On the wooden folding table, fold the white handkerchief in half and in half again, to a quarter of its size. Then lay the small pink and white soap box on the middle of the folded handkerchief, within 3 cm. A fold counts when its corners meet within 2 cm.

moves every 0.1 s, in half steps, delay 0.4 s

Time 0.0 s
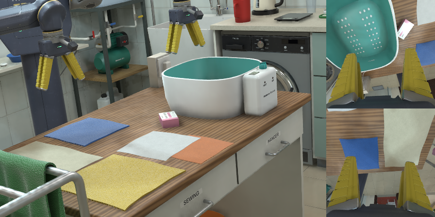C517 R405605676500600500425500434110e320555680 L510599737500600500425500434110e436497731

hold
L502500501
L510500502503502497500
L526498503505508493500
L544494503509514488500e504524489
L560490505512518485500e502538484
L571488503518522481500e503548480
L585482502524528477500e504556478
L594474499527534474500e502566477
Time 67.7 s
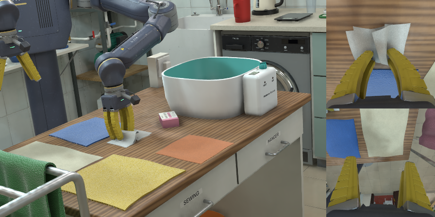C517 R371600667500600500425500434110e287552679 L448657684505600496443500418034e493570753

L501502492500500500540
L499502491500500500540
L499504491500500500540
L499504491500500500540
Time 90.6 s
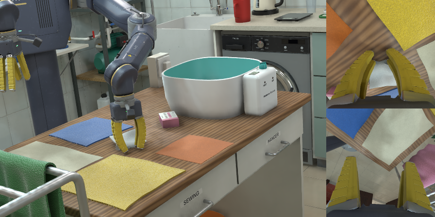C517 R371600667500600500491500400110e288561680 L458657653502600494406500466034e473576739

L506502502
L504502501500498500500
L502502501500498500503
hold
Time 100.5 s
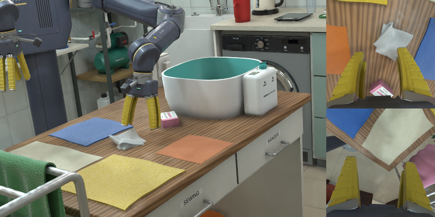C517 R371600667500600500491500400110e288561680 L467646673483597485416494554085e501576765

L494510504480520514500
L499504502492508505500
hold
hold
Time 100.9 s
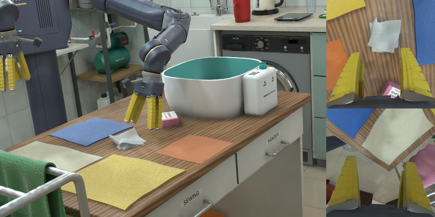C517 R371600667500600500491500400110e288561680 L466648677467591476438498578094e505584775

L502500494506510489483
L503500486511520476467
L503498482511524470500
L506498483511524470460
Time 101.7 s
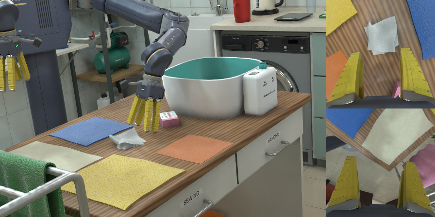C517 R371600667500600500491500400110e288561680 L467649674473595483455503589087e500581766

L506498483511524470472
L506500485511522472500
L504506489506514483500
L501516496
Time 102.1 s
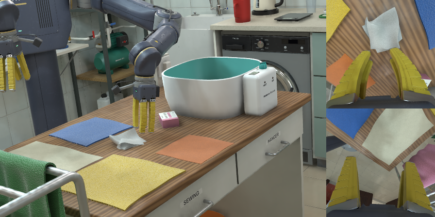C517 R371600667500600500491500400110e288561680 L468648671491599495472502596034e493577756

L500522500
L500522500
L500524500
L500524500
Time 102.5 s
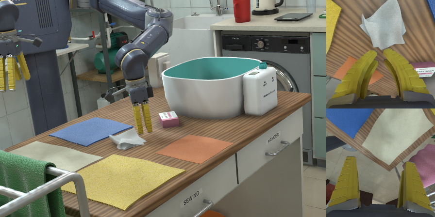C517 R371600667500600500491500400110e288561680 L469649668507600501485500599015e487576750

L500526500e494506498
L500524500
L500514500
L499506502501500498497
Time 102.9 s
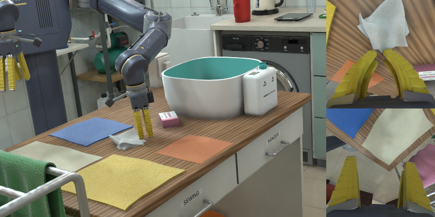C517 R371600667500600500491500400110e288561680 L469654668507600501485500599015e486579750

hold
hold
L500504500
hold
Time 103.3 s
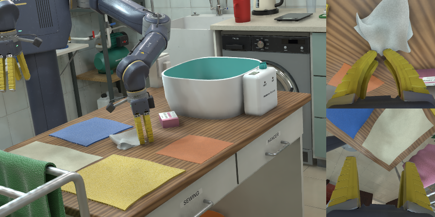C517 R371600667500600500491500400110e288561680 L469657668506600501484500599014e485579749

hold
hold
L499506497500500500493
L500506494500500500493
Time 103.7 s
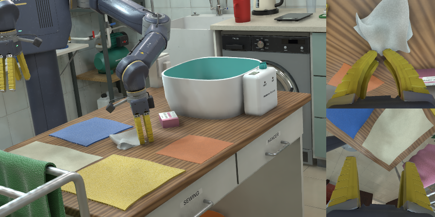C517 R371600667500600500491500400110e288561680 L469657668507600501484500599013e485579749

L500504494
L502504494
hold
L501504498
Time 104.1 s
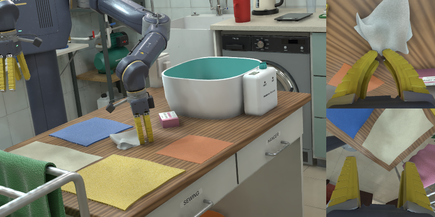C517 R371600667500600500491500400110e288561680 L469658668507600501484500599005e484579749

hold
hold
hold
L502498501
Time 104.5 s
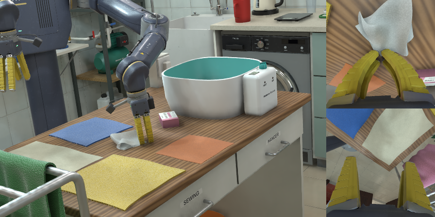C517 R371600667500600500491500400110e288561680 L469658667507600501484500599005e484579748

L502494501500500500505
L500494500
hold
L500498500
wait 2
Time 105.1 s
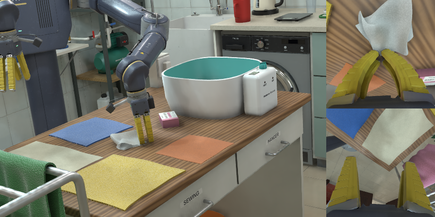C517 R371600667500600500491500400110e288561680 L469657667507600501485500599005e484579748

L500496500
L500480500
L500464500500500500506
L497460501499498502500
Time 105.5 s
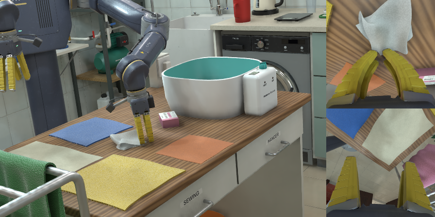C517 R371600667500600500491500400110e288561680 L469657667507600501484500599012e484579748

L495466507499494504524
L494478511497486507500
L493486512495476513540
L491494514494472517533
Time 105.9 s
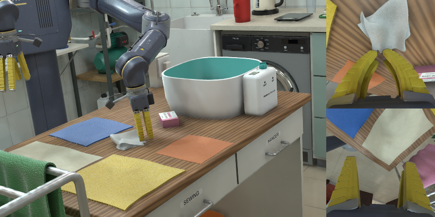C517 R371600667500600500491500400110e288561680 L469651667507600501484500599012e486576749

L488496515493470519537
L487496517493470519500
L489496517494472517528
L489498517494472517500
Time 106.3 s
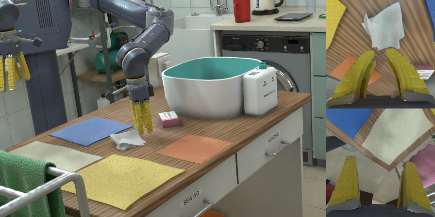C517 R371600667500600500491500400110e288561680 L467647669500600498472501596040e491575753

L490496515494474517500
L494498511496482511500
hold
hold
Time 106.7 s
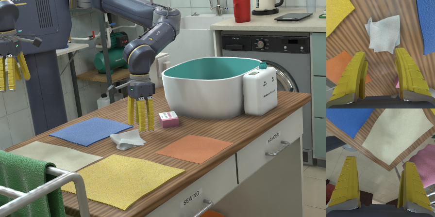C517 R371600667500600500491500400110e288561680 L465646673488599492452501588086e497576760

hold
L499500487500534494496
L496500475498566489493
L495502468497578486500
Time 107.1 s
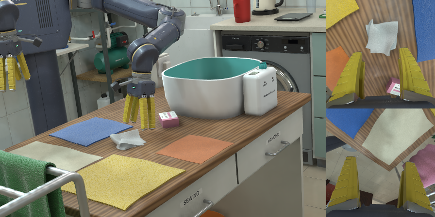C517 R371600667500600500491500400110e288561680 L464646674483598488442500582089e499577763

L496502471495578485500
L497502469495578485500
L497502469497578486492
L497502469497578486500
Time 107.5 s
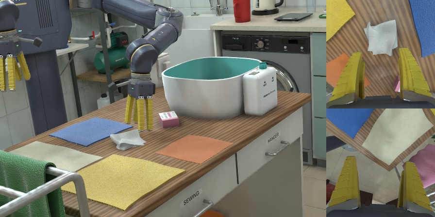C517 R371600667500600500491500400110e288561680 L463646671485599492470503595089e494578757

L495502468495576485495
L497502469495578485500
L497502469495578485496
L497500469495578485500e472496477
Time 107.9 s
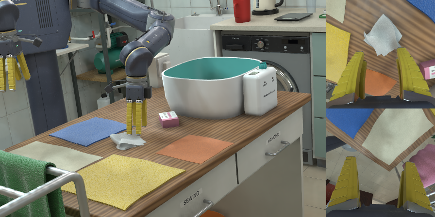C517 R371600667500600500491500400110e288561680 L463647664491600496528506596075e486579749

L496502471496572488500
L498500482496544492500
L498500495497516497500
hold
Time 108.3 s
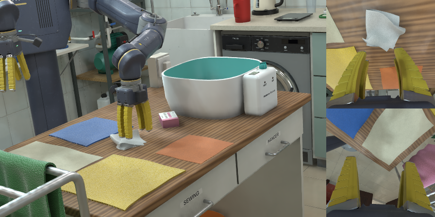C517 R371600667500600500491500400110e288561680 L462647658499600496576503565068e479579744

L500500500500500500500
hold
L500500500
L500500500500498500484
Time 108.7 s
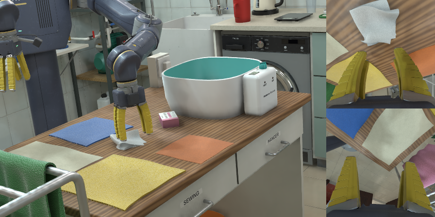C517 R372600667500600500491500400110e288561680 L462647655503600493591500542068e477579743

L497504501501496498500
L494508504501496498473
L494510504
L499510502
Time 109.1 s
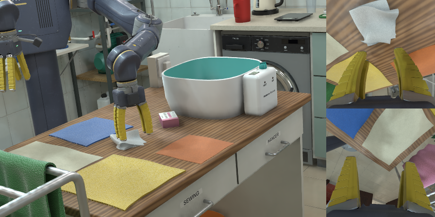C517 R371600667500600500491500400110e288561680 L462647655503600493591500542068e477579742

L499512502
L497516501
L499516502
L499516502
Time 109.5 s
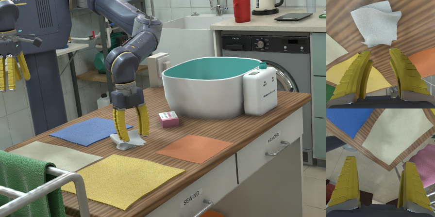C517 R371600667500600500491500400110e288561680 L461649655504600494590499544042e477580743

L499516502
L499516502
L499516502
L499516502
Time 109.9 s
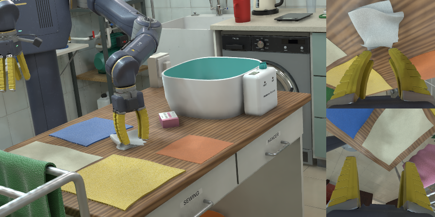C517 R371600667500600500491500400110e288561680 L460652655504600494590499544042e476582743

L499516502
L500514500
hold
hold
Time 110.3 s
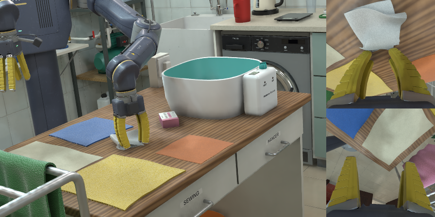C517 R371600667500600500491500400110e288561680 L460656656504600494590499544042e475584743

hold
hold
hold
hold
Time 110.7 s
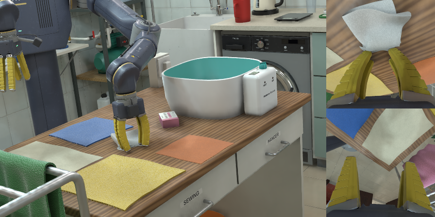C517 R371600667500600500491500400110e288561680 L460657656504600494590499544042e475584743

L498504499501498498500
L496504499501496498507
L494504498500496500500
L497504497
hold
L498504499
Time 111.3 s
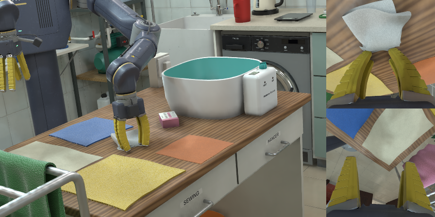C517 R371600667500600500491500400110e288561680 L460657656504600494590499544042e474584743

hold
hold
L496504499500498500503
L494504498500498500507
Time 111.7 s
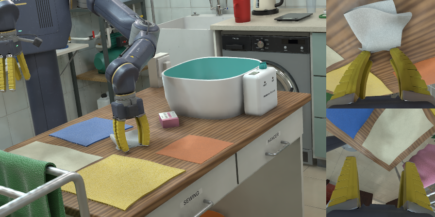C517 R371600667500600500491500400110e288561680 L460657655504600494589499546049e474584742

L494504498500498500500
L494504498
hold
hold
L500504500500498500497
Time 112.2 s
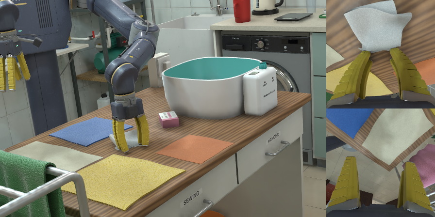C517 R371600667500600500491500400110e288561680 L459657655504600494588499547049e473584742

hold
L500504500501500498508
hold
hold
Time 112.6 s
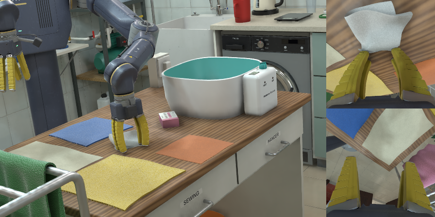C517 R371600667500600500491500400110e288561680 L459657655504600494588499547057e473584742

L500504500500500500510
hold
L500504500500500500490
hold
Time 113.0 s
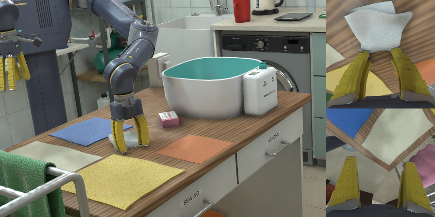C517 R371600667500600500491500400110e288561680 L459657655504600495588499547056e472584741

hold
hold
hold
hold
